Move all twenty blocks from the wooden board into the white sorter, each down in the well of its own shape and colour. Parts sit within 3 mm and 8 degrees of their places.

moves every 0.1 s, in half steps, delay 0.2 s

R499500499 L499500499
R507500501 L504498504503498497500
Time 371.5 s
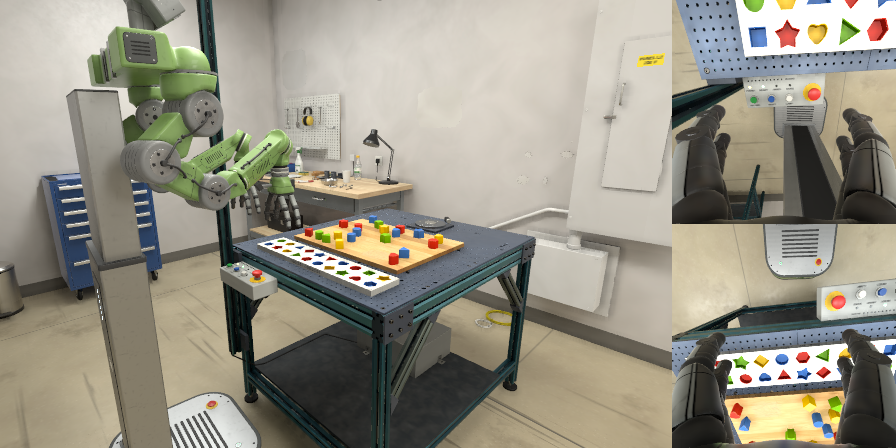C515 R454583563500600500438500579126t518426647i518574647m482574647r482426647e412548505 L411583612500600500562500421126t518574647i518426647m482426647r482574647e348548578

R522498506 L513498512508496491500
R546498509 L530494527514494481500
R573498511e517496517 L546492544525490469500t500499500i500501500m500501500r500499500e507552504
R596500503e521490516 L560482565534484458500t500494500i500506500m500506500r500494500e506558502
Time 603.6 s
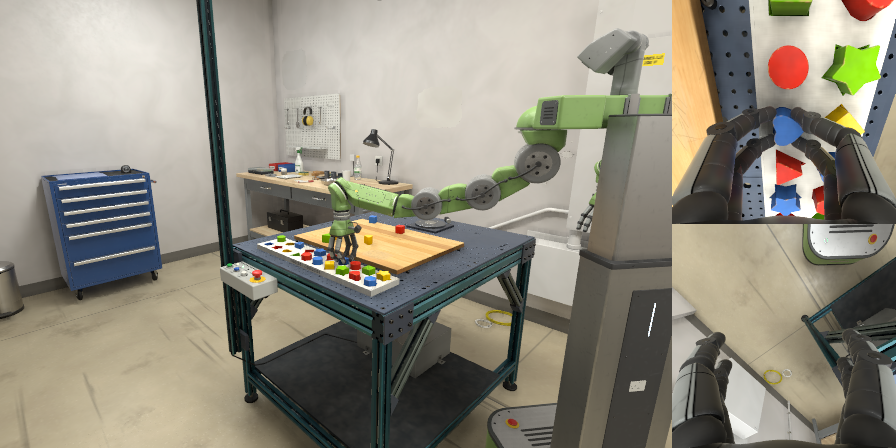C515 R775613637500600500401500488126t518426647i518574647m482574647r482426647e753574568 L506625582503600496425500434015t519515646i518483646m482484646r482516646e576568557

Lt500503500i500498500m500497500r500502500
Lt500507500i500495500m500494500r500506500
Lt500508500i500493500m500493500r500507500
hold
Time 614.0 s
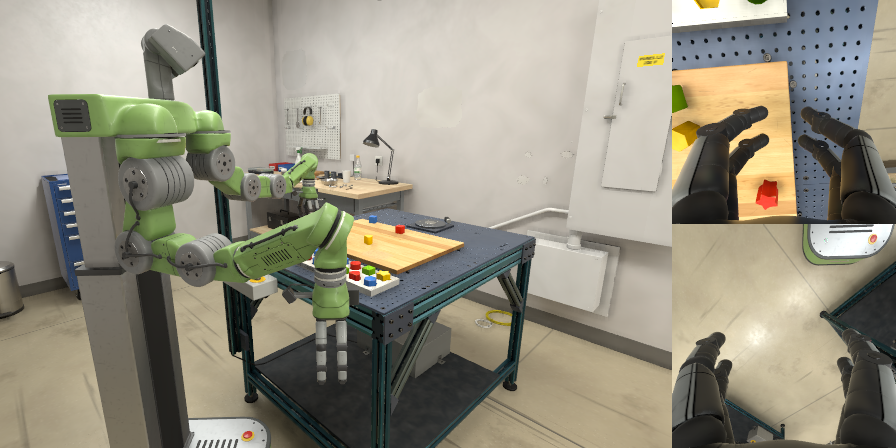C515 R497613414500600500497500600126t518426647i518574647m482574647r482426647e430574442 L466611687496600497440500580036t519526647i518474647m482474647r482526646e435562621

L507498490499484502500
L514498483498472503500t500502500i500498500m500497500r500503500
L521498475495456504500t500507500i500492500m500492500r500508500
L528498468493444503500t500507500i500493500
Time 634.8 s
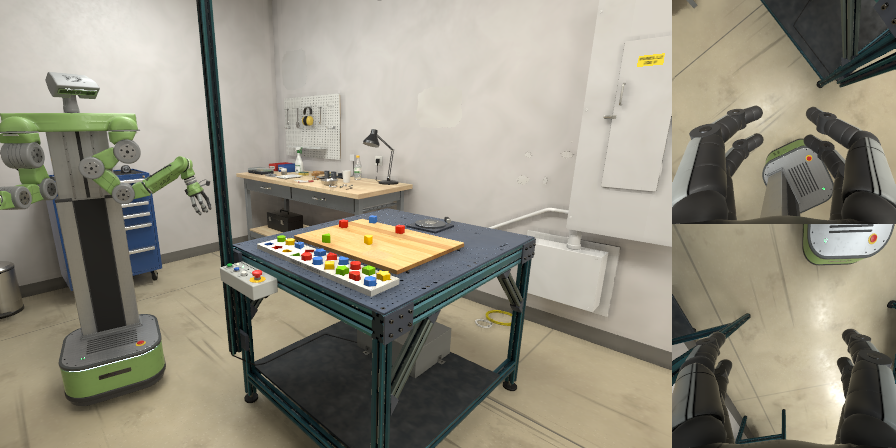C515 R175613561500600500587500550126t518426647i518574647m482574647r482426647e168574634 L325612740534594502505500400048t519532646i518468646m482467647r482533646e241583706

B497509495
B494515491
B492520488
B490526485
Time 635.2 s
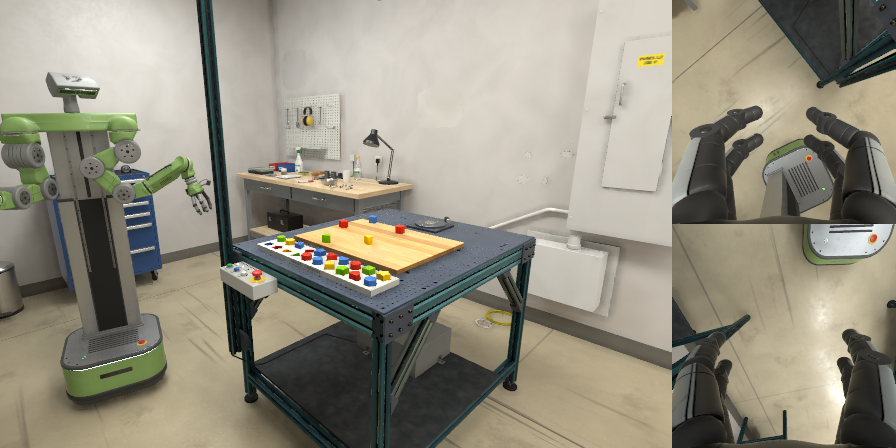C515 R174613563500600501588500548126t518426647i518574647m482574647r482426647e169574637 L328612740534594502503501400048t519532646i518468646m482467647r482533646e243583708

B488530482
B487534479
B486539477
B484543474
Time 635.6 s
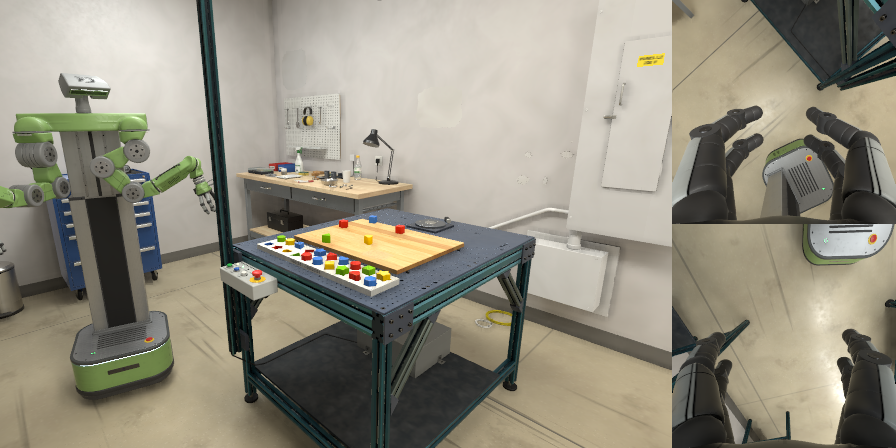C515 R176613576500600500590500544126t518426647i518574647m482574647r482426647e174574649 L338612744534594500498500400048t519532646i518468646m482467647r482533646e252583716

B482547471
B481551469
B480555468
B479558466
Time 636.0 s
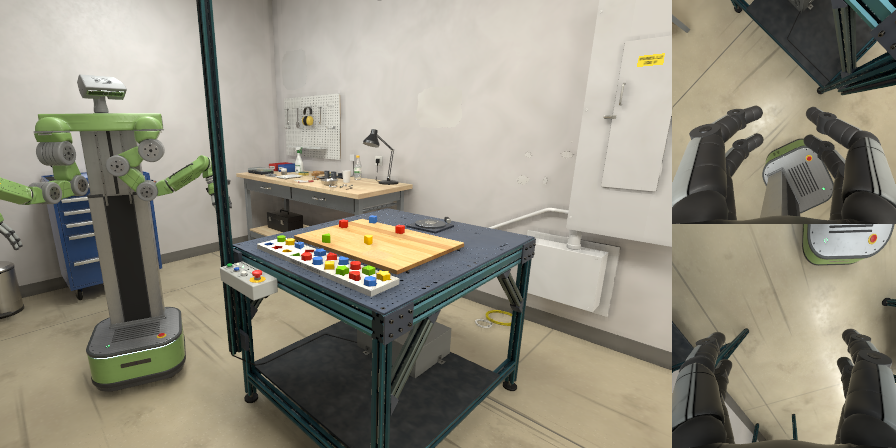C515 R179613594500600500593500536126t518426647i518574647m482574647r482426647e183574667 L355612748534594497490501401048t519532646i518468646m482467647r482533646e267583727

B478560464
B477563462
B477566460
B476568459
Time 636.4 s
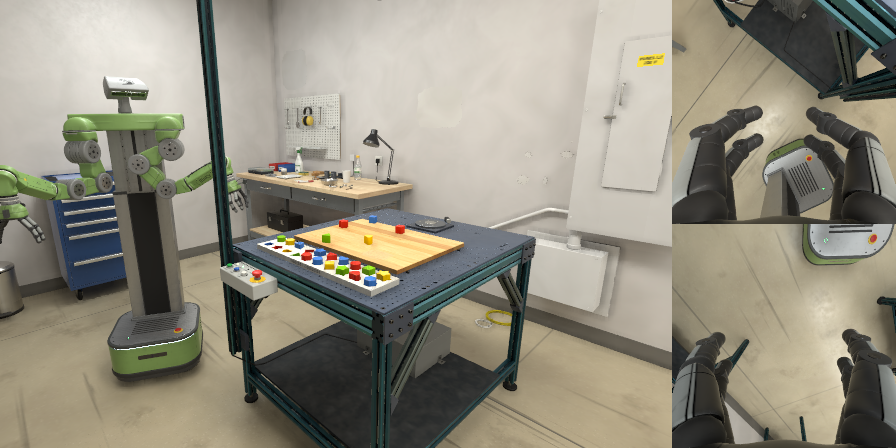C515 R184613614500600500596500527126t518426647i518574647m482574647r482426647e193574683 L374612751534594494481501402048t519532646i518468646m482467647r482533646e281583737

B475569459
B475570458
B475571457
B475572457
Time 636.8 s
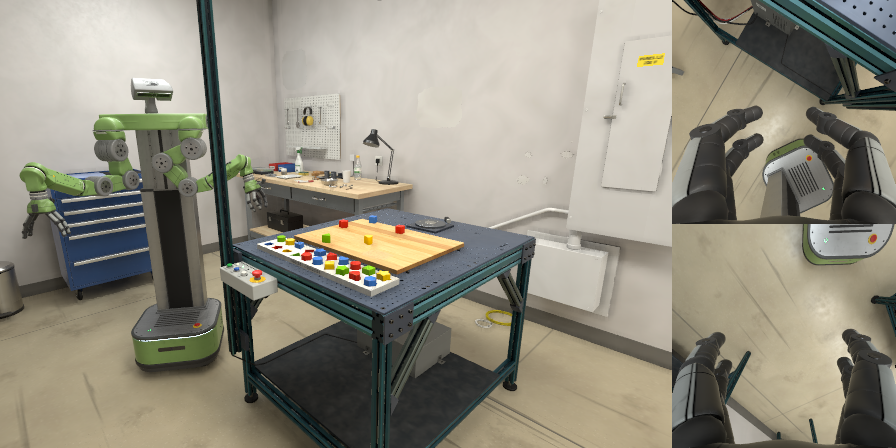C515 R194613639500600500599500515126t518426647i518574647m482574647r482426647e211574707 L399612753533594490469500405048t519532646i518468646m482467647r482533646e305583750

B475571457
B475571457
B475570458
B475570459
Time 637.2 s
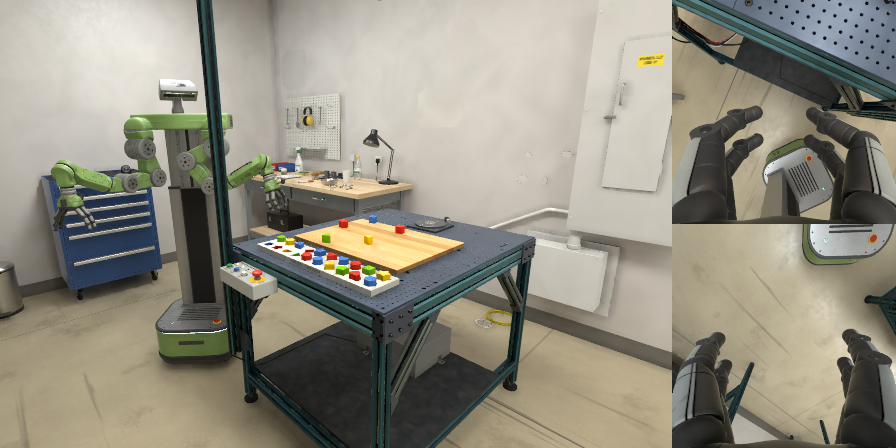C515 R208613664500600500600500503126t518426647i518574647m482574647r482426647e233574729 L425612750531594486457500410048t519532646i518468646m482467647r482533646e332583760

B475568459
B476566460
B477563462
B478561464
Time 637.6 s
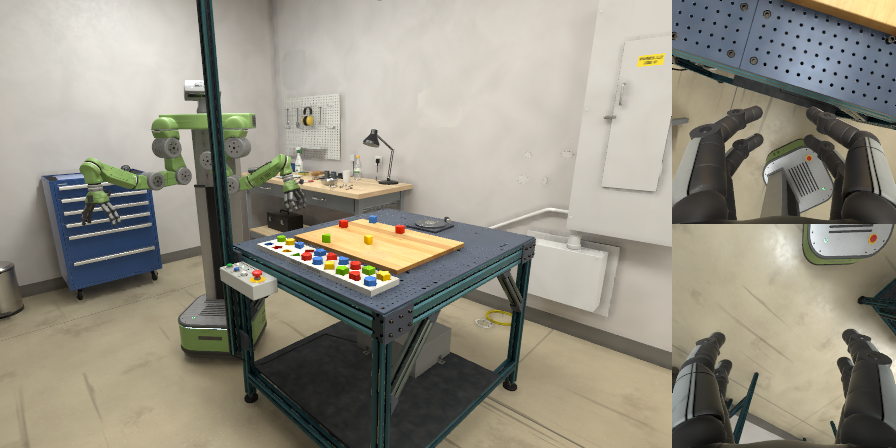C515 R226613689500600500599500489126t518426647i518574647m482574647r482426647e263574752 L453612745529594481445500417048t519532646i518468646m482467647r482533646e365583767

B479559465
B480555467
B481551469
B482548471
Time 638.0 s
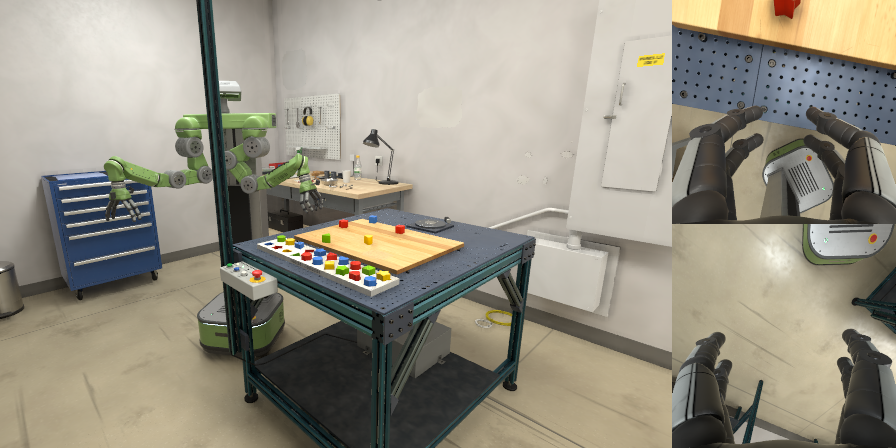C515 R242613706500600500598500479126t518426647i518574647m482574647r482426647e286574765 L474612738527594479436500423048t519532646i518468646m482467647r482533646e389583769

B484544473
B485539476
B487535479
B489530482
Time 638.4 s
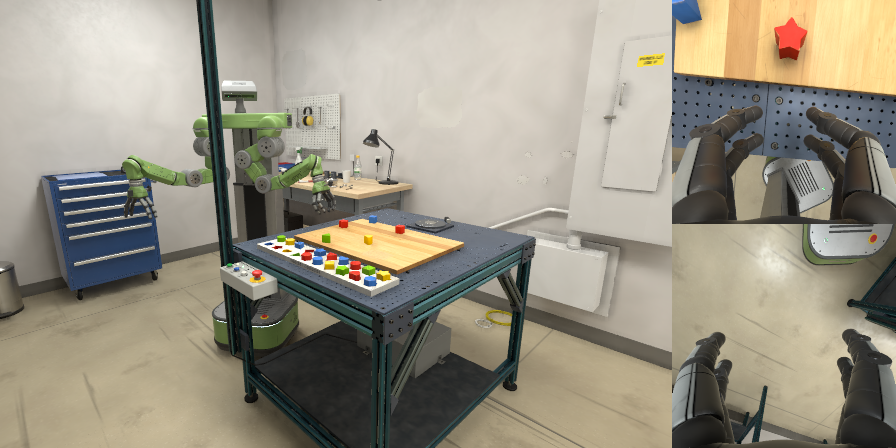C515 R254612717500600500596500471126t518426647i518574647m482574647r482426647e300574771 L488612731525594477431500428048t519532646i518468646m482467647r482533646e403583769

B490525484
B492521487
B494516491
B496510494
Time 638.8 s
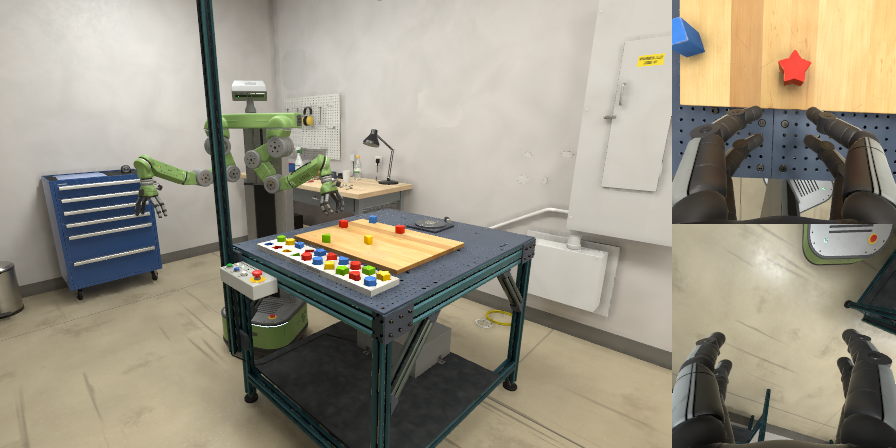C515 R264613725500600500594500466126t518426647i518574647m482574647r482426647e314574777 L498612726524594475427500432048t519532646i518468646m482467647r482533646e417583768

B498505497
hold
hold
hold
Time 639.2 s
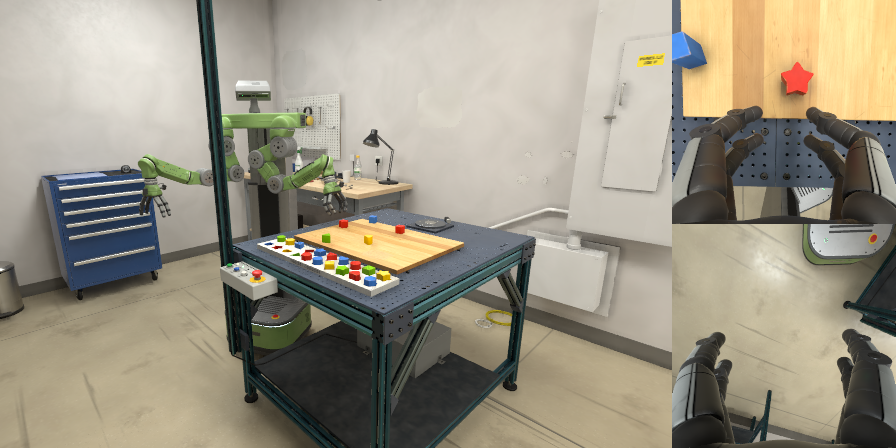C515 R266612726500600500594500465126t518426647i518574647m482574647r482426647e317574778 L500612725523594475426500433048t519532646i518468646m482467647r482533646e420583768

hold
hold
L506496501
L512492502498498500500
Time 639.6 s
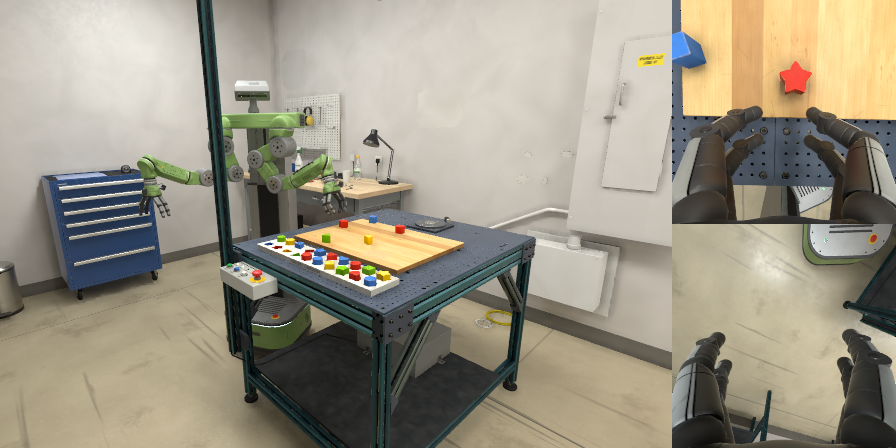C515 R266613726500600500594500465126t518426647i518574647m482574647r482426647e317574778 L500612725523594475426501432048t519532646i518468646m482467647r482533646e420583768

L530494502496494497500
L555496503497488495500
L587498503495482495500
L612498502491478492500
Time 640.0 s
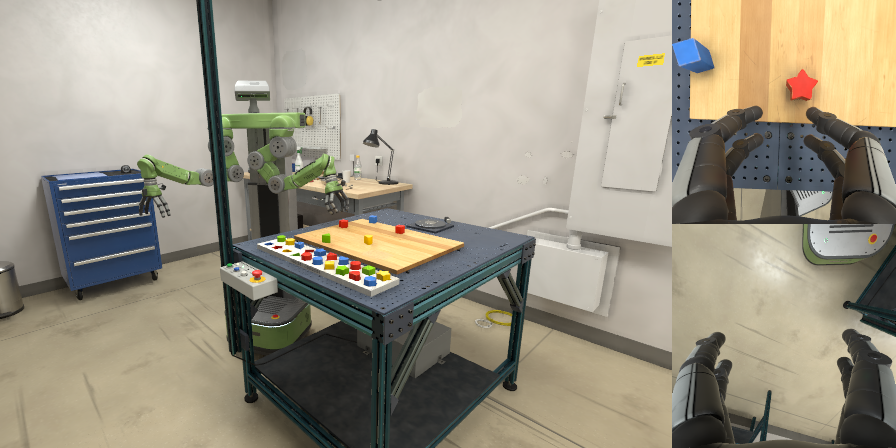C515 R266613726500600500594500465126t518426647i518574647m482574647r482426647e317574778 L506611725526593475429500429048t519532646i518468646m482467647r482533646e424583766

L626498503490476488500
L630498503491474486500
L618498503492476488500
L599500503494480489500
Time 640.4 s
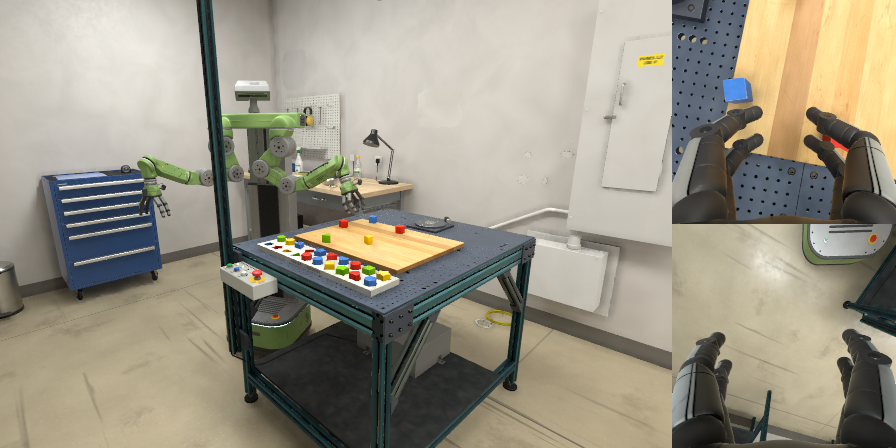C515 R266613726500600500594500465126t518426647i518574647m482574647r482426647e317574778 L528611725534590474440499420048t519532646i518468646m482467647r482533646e436583762

L569504503496486491500
L540506502497490493500
L518504502
hold
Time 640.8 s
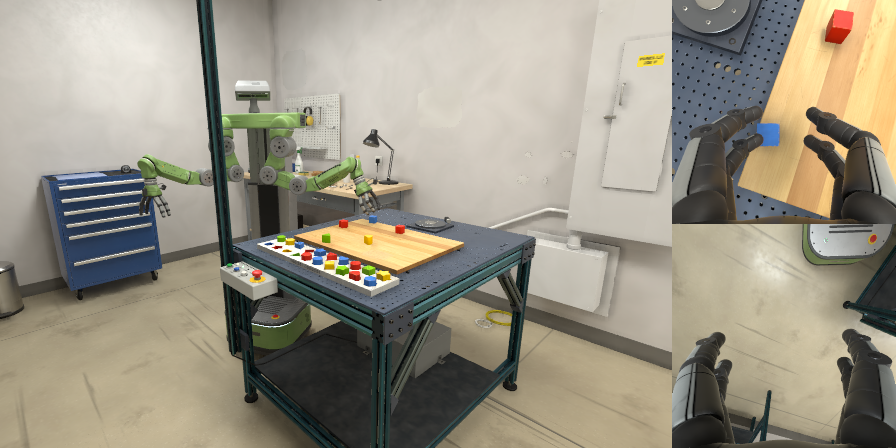C515 R266613726500600500594500465126t518426647i518574647m482574647r482426647e317574778 L548612725542587476452499412048t519532646i518468646m482467647r482533646e451583758

hold
L500498502500500498500
hold
hold
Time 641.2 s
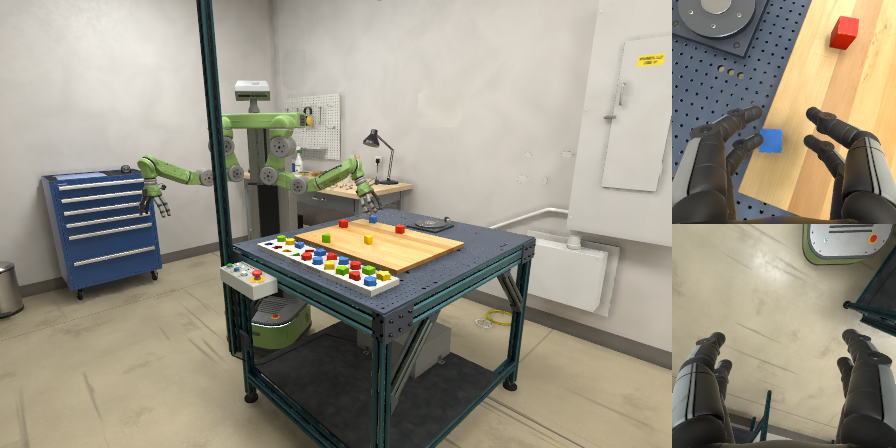C515 R266613726500600500594500465126t518426647i518574647m482574647r482426647e317574778 L548612725543587476452499412048t519532646i518468646m482467647r482533646e451584758

hold
L502504511
L505508517
L504512521
L504514519
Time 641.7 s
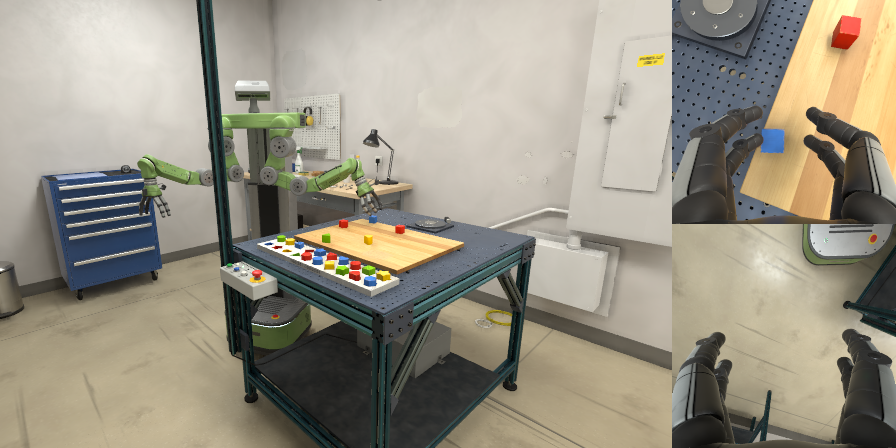C515 R266613726500600500594500465126t518426647i518574647m482574647r482426647e317574778 L549613727544587476452500412048t519532646i518468646m482467647r482533646e451584759

L504520513
L501524506
L499520504
L500512502t500498500i500503500m500503500r500497500
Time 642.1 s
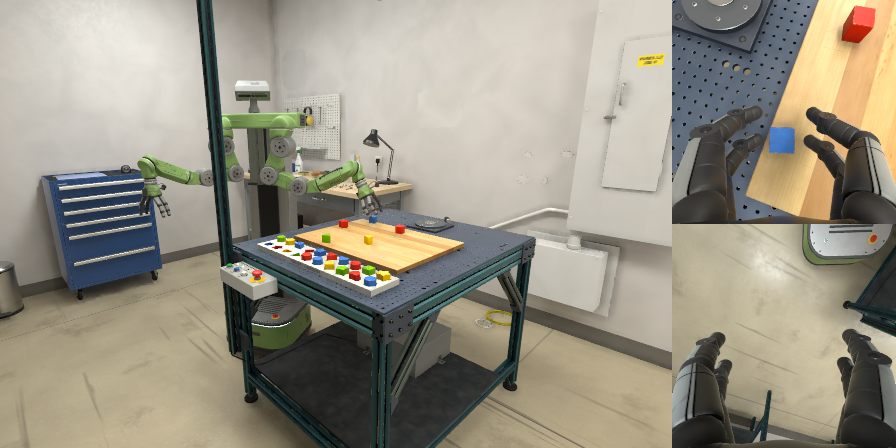C515 R266613726500600500594500465126t518426647i518574647m482574647r482426647e317574778 L550617729544587476452500412048t519532646i518468646m482467647r482533646e450586759

L500508502t500492500i500508500m500508500r500492500
Lt500488500i500512500m500512500r500488500
Lt500489500i500512500m500512500r500488500
Lt500489500i500512500m500512500r500488500
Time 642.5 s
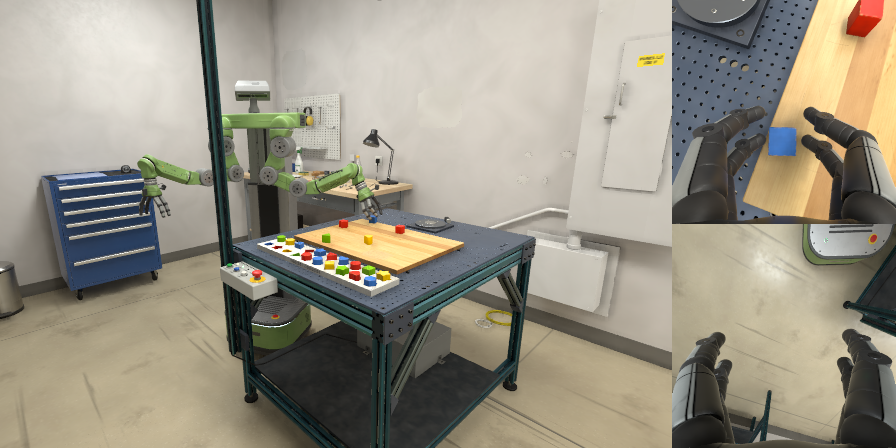C515 R266613726500600500594500465126t518426647i518574647m482574647r482426647e317574778 L549619729544587476452500412034t519524646i518475647m482474647r482526647e450587760

Lt500500499i500501499m500503499r500497499
Lt500499498i500504497m500508496r500492496
Lt500496497i500508495m500514494r500486494
Lt500493498i500511496m500517494r500484494
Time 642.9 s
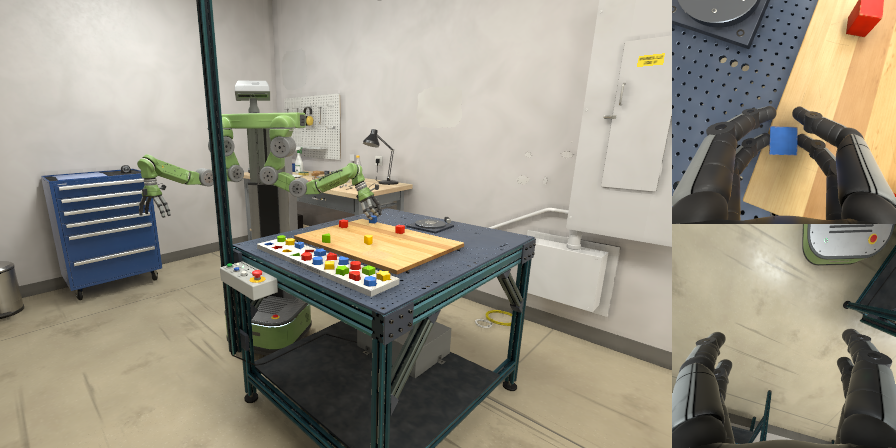C515 R266613726500600500594500465126t518426647i518574647m482574647r482426647e317574778 L549619729544587476452500412019t519518645i518483645m482477647r482523647e450587760

Lt500495498i500508497
Li500503499
hold
hold
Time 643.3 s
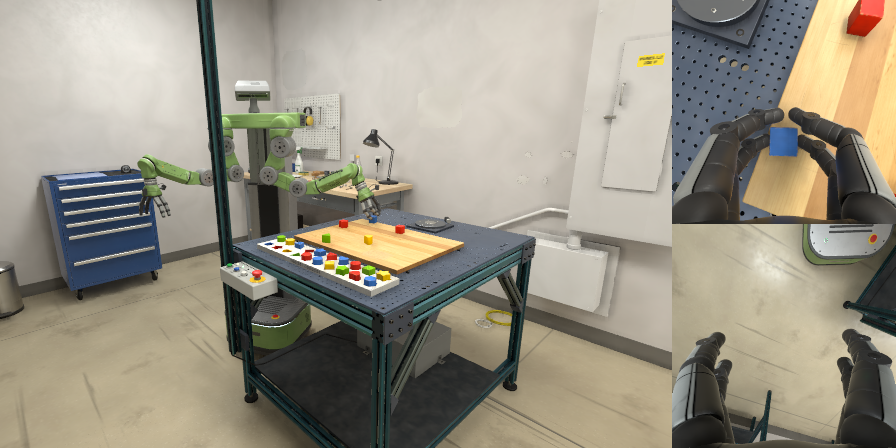C515 R266613726500600500594500465126t518426647i518574647m482574647r482426647e317574778 L549619729544587476452500412002t519511643i518493641m482478646r482522646e450587759

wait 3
L500490502
L500476500500502500500
L494462489500506500500
L485454475500510500500
L467458449498520500500
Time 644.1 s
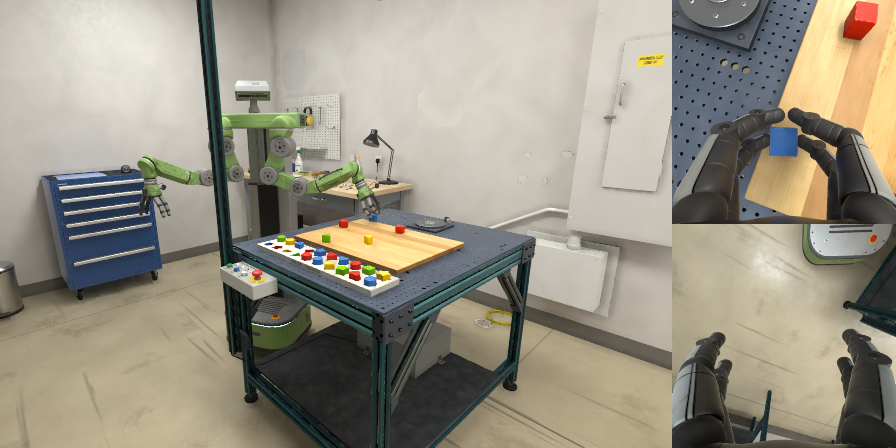C515 R266613726500600500594500465126t518426647i518574647m482574647r482426647e317574778 L549616729544587476451500413002t519511642i518493641m482478646r482522646e450586759

L452466423500530500500
L438480402500538500500
L426494391500544502500
L416500389500548502500
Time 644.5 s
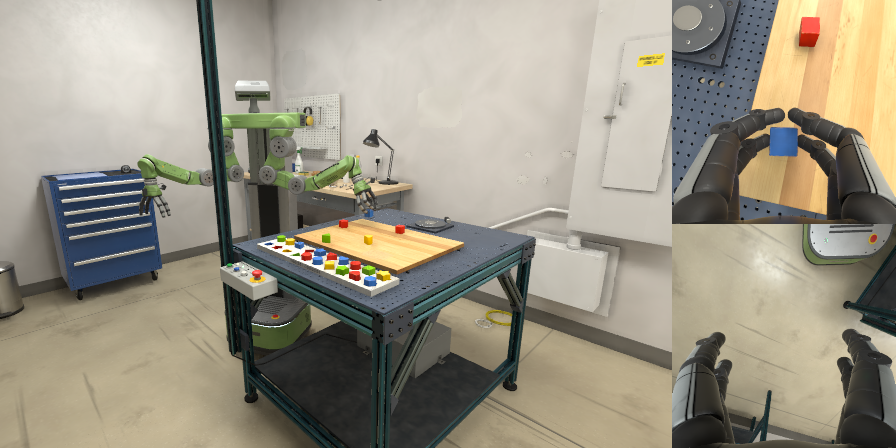C515 R266613726500600500594500465126t518426647i518574647m482574647r482426647e317574778 L539608713538586467435501424002t519511642i518493641m482478646r482522646e448582757

L413500393498548502500
L410500399498548502500
L407500402498548502500
L403498405500548502500
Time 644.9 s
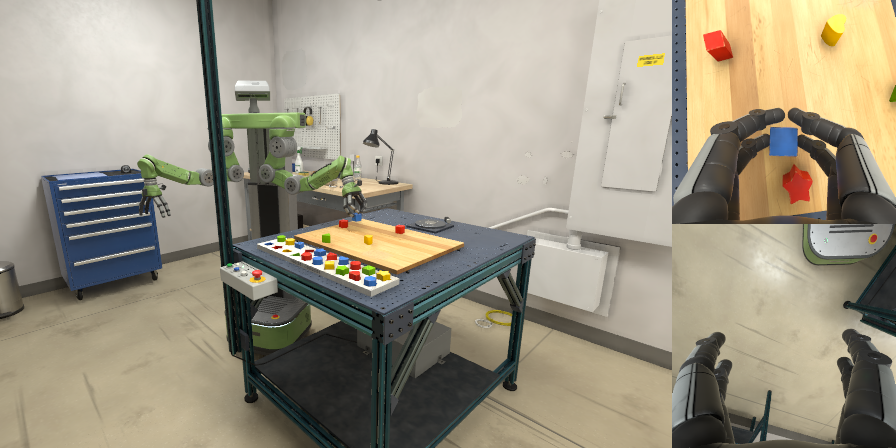C515 R266613726500600500594500465126t518426647i518574647m482574647r482426647e317574778 L523608692527587458415500447002t519511643i518493641m482478646r482522646e445582755

L399498411500548502500
L396498416498550502500
L393500422498550502500
L388498427498548502500
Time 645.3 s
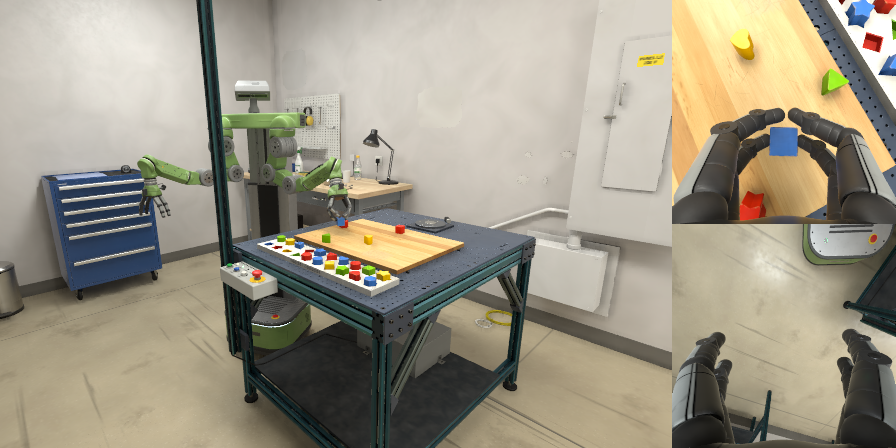C515 R266613726500600500594500465126t518426647i518574647m482574647r482426647e317574778 L502608672511587452402500479002t519511643i518493641m482478646r482522646e443581752

L385498430500548502500
L384500436500548502500
L380500439498548502500
L376498445498548502500
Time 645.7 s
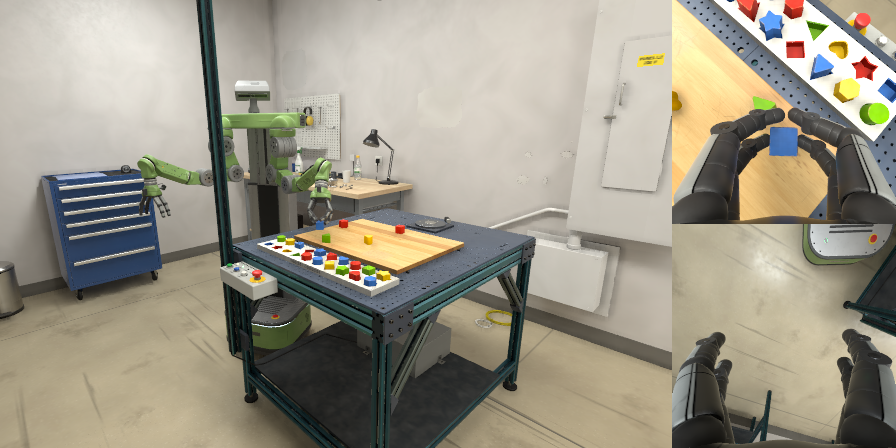C515 R266613726500600500594500465126t518426647i518574647m482574647r482426647e317574778 L474608655491587451402500518002t519511643i518493641m482478646r482522646e441580746

L372498448500548502500
L369502453500548502500
L369508460500548502500
L380516468500542502500
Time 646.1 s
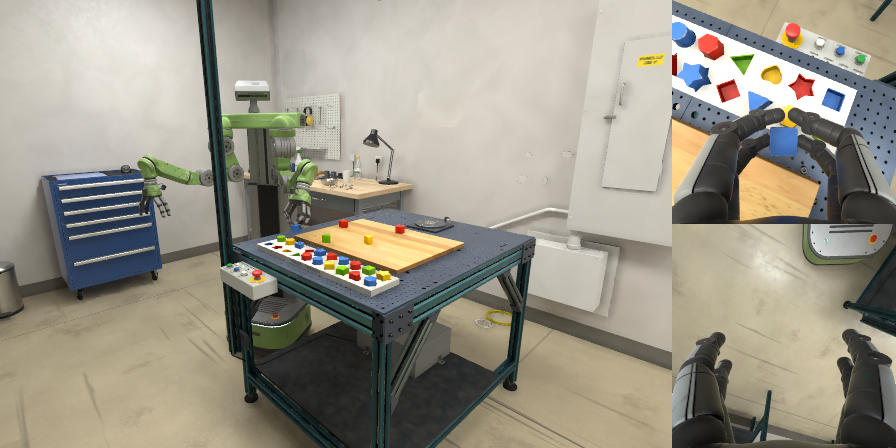C515 R266613726500600500594500465126t518426647i518574647m482574647r482426647e317574778 L447608644475587457414500551002t519511643i518493641m482478646r482522646e439579739

L397524475498536502500
L426528483498526502500
L455528491500516502500
L480522498
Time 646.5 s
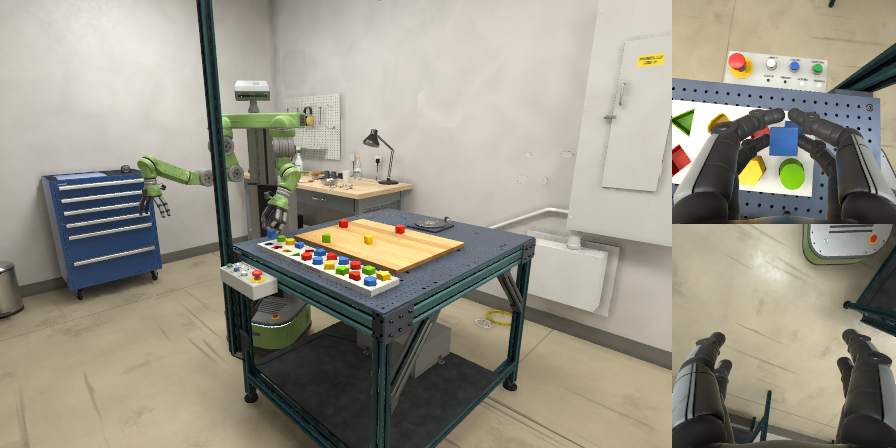C515 R266613726500600500594500465126t518426647i518574647m482574647r482426647e317574778 L426612638465587465429500570002t519511643i518493641m482478646r482522646e436579734

L494516501
L500508502498500500500
hold
hold
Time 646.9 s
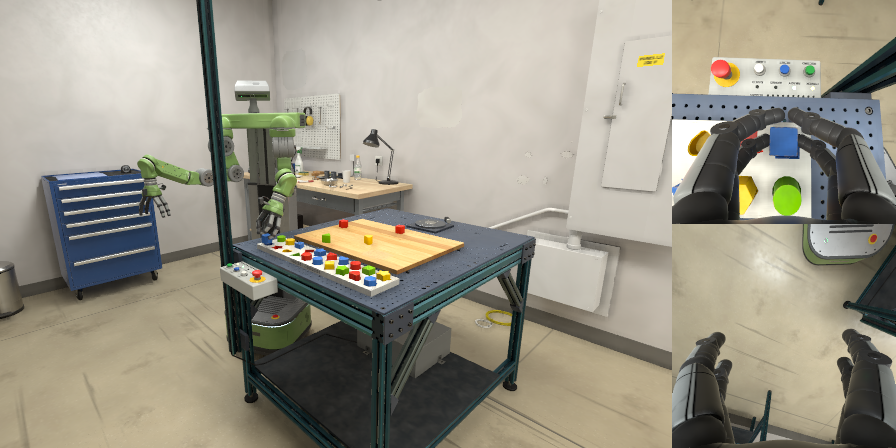C515 R266613726500600500594500465126t518426647i518574647m482574647r482426647e317574778 L422617637463587466432499573002t519511643i518493641m482478646r482522646e435580733

hold
Le504544482
Le504544482
Le504544482
Le504544482
Le504544482
Le504544482
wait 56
L503498507
L504498511
L505498515
L505498517
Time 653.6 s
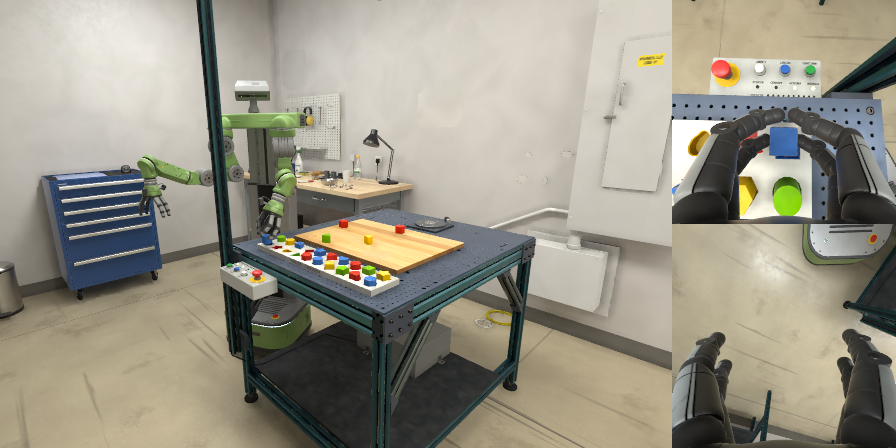C515 R266613726500600500594500465126t518426647i518574647m482574647r482426647e317574778 L423617638463587466432500573002t519511643i518493641m482478646r482522646e434581734

L503498515
L502500509
hold
hold
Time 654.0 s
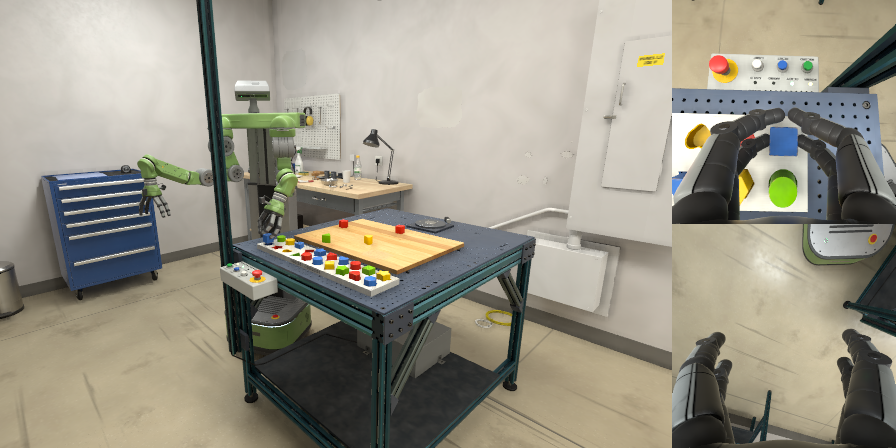C515 R266613726500600500594500465126t518426647i518574647m482574647r482426647e317574778 L423616641463586466432500573002t519511643i518493641m482478646r482522646e434581736

hold
hold
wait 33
L501502504
L501504504
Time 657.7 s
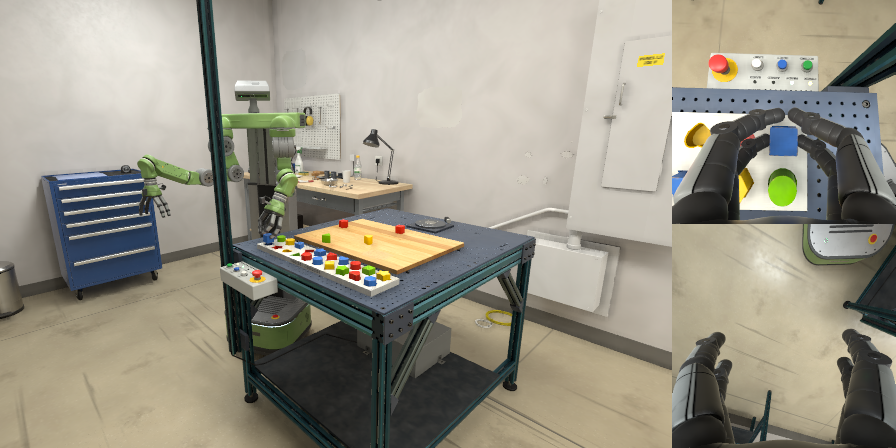C515 R266613726500600500594500465126t518426647i518574647m482574647r482426647e317574778 L423617641463586466432500573002t519511643i518493641m482478646r482522646e434581736

L502508502
L502508502
L500510502
L500512502
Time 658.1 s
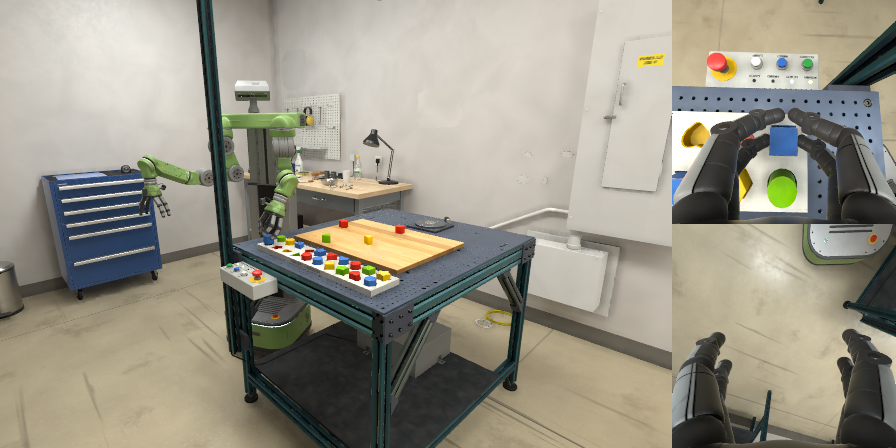C515 R266613726500600500594500465126t518426647i518574647m482574647r482426647e317574778 L424618641463587466432500573002t519511643i518493641m482478646r482522646e434582737

L500512502t500503501i500496501m500512496r500488496
L502512502t500508503i500489504m500505499r500495499
L502510502t500511504i500485505m500499500r500500501
L500506502i500488504r500501500
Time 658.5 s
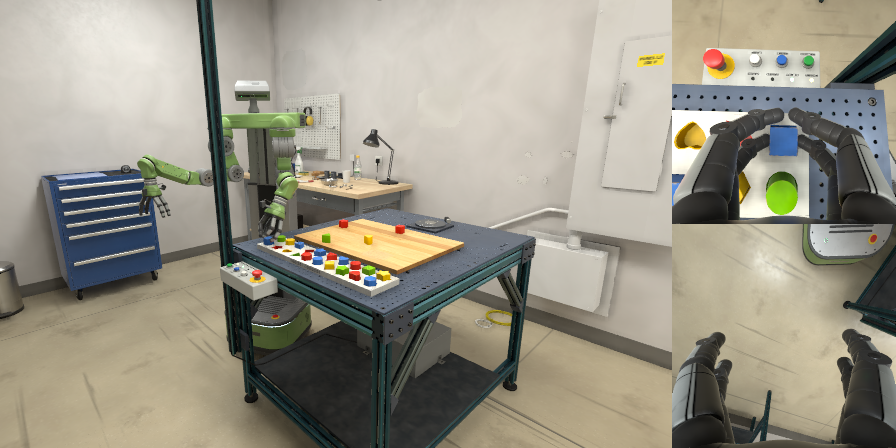C515 R266613726500600500594500465126t518426647i518574647m482574647r482426647e317574778 L424621641463587466432500573010t519515644i518489643m482478646r482523646e434583737

L500502502
hold
Lr500499500
Lm500501500
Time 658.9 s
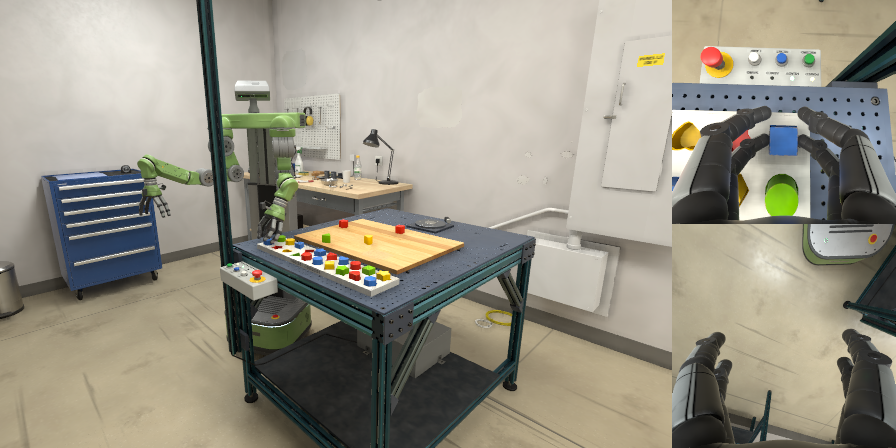C515 R266613726500600500594500465126t518426647i518574647m482574647r482426647e317574778 L423622641463586466432500573029t519523647i518478647m482476647r482524647e434583737

Lt500503500i500497500m500498500r500501500
Lt500508500i500492500m500493500r500507500
Lm500492500
Lm500495500
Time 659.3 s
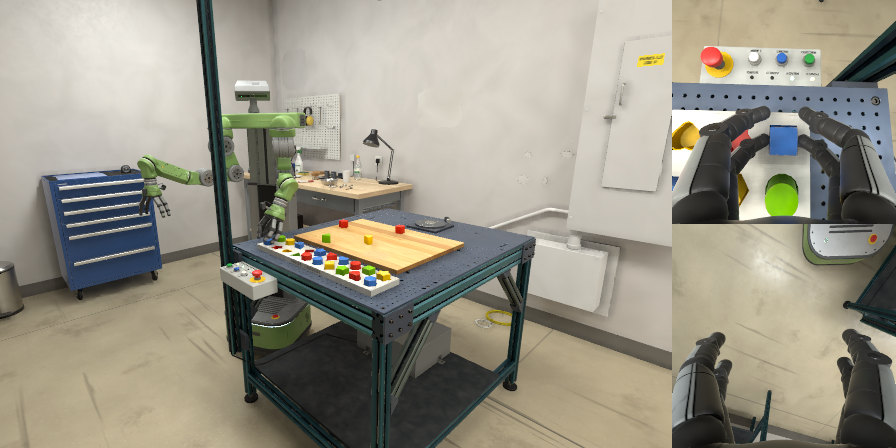C515 R266613726500600500594500465126t518426647i518574647m482574647r482426647e317574778 L423622641463586466432500573036t519526647i518474647m482474647r482526647e434583737

Lr500502500
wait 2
L502490500
L502476502
L504460503500498500500
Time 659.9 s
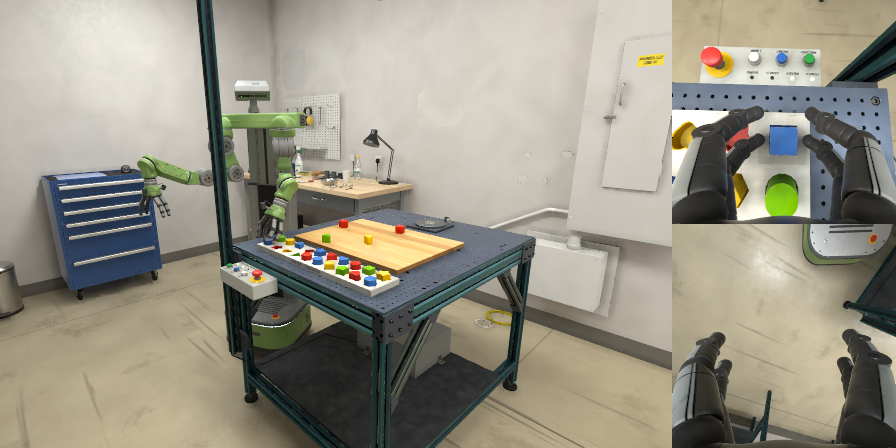C515 R266613726500600500594500465126t518426647i518574647m482574647r482426647e317574778 L423622641463587466432500573045t519531647i518469647m482469647r482531647e434583737

L510452502502494498500t500497500i500503500m500503500r500497500
L534456505505486495500t500495500i500505500m500505500r500495500
L560466506510476492500t500495500i500505500m500505500r500495500
L592484510514462489500t500497499i500504499m500504499r500496499
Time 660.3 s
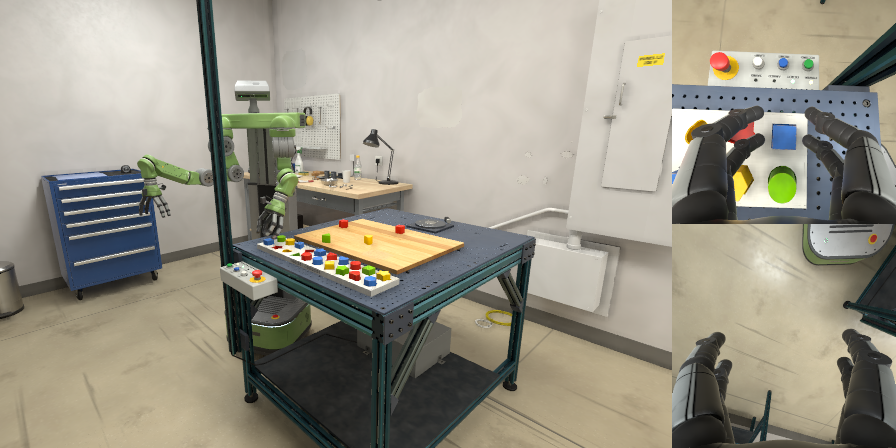C515 R266613726500600500594500465126t518426647i518574647m482574647r482426647e317574778 L425614641465587466430500571042t519529647i518471647m482470647r482530647e435579736

L618496511519450487500t500493499i500510498m500510498r500490498
L634502514523444486500t500499500i500501500m500501500r500499500
L640502516527440487500t500501501i500498501
L639502517529440489500
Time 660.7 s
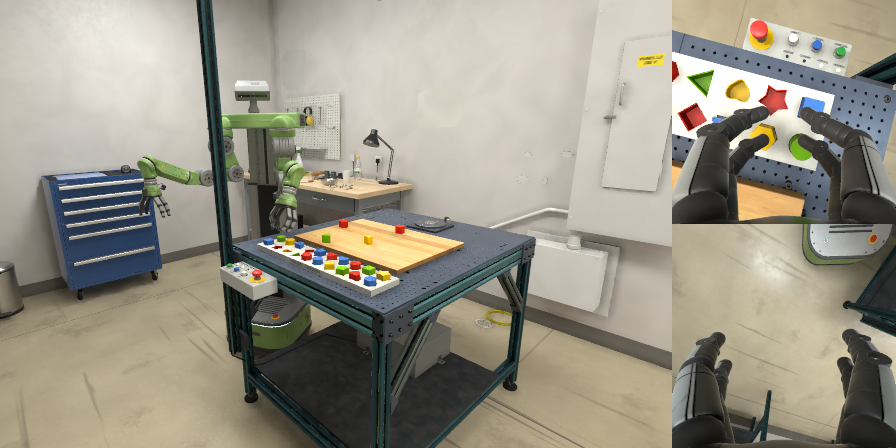C515 R266613726500600500594500465126t518426647i518574647m482574647r482426647e317574778 L447611643482593468412499547028t519522646i518479646m482478646r482522646e439574733

L637502517528440493500
L623500516525446495500
L605500515521454496500
L573502512515468499500
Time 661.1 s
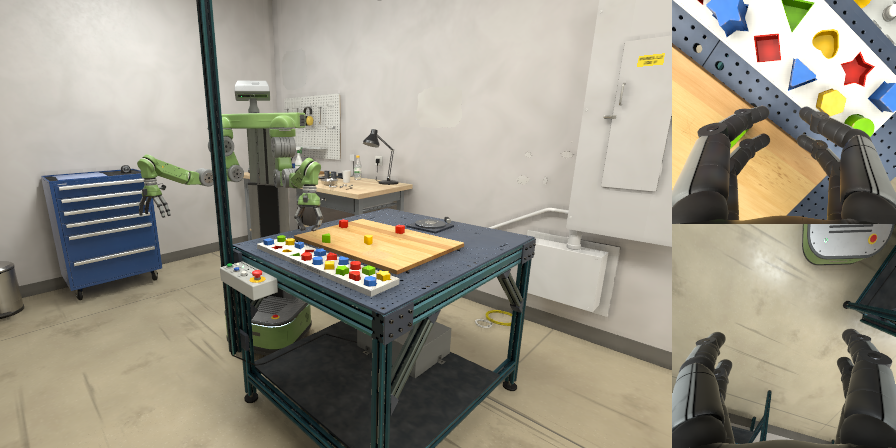C515 R266613726500600500594500465126t518426647i518574647m482574647r482426647e317574778 L473612646497598482401499510033t519524647i518475647m482475646r482525647e446568727

L543504509508480500500
L520502504
L505498503500498498500
L498498502500500498500
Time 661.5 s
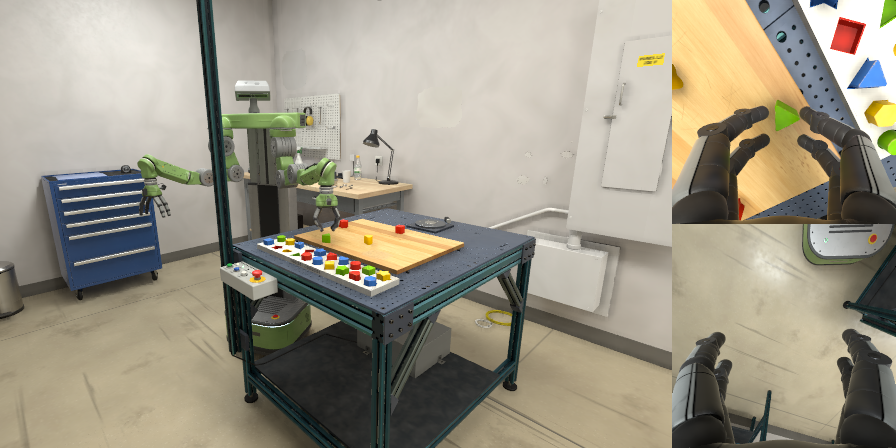C515 R266613726500600500594500465126t518426647i518574647m482574647r482426647e317574778 L490613649500600494401499485034t519525647i518475647m482475646r482525647e454562720

hold
hold
hold
hold
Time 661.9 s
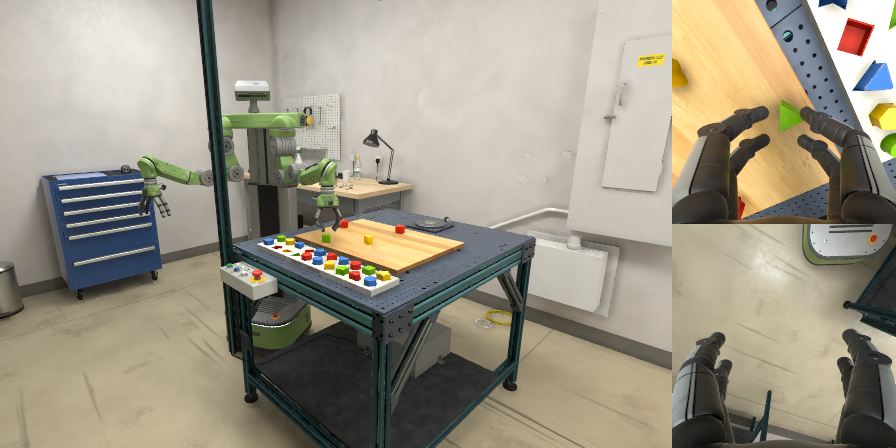C515 R266613726500600500594500465126t518426647i518574647m482574647r482426647e317574778 L490613649501600495401500484034t519525647i518475647m482475646r482525647e454562719

L500512502
L500524502500502500500
L498530502
L500526502
L500520502
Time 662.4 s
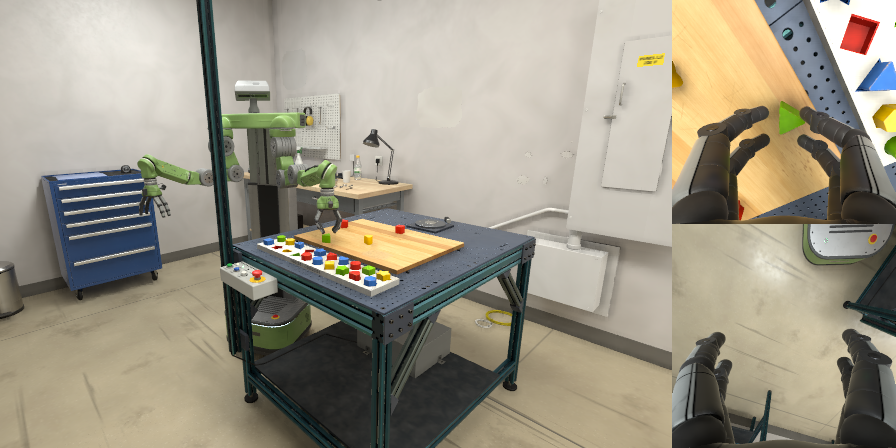C515 R266613726500600500594500465126t518426647i518574647m482574647r482426647e317574778 L490617648501600495401500485034t519525647i518475647m482475646r482525647e454565719

L500510502t500496500i500503500m500502500r500497500
L500506502t500491500i500509500m500508500r500492500
Lt500494500i500506500m500506500r500494500
Lt500495498i500507498m500507498r500493498
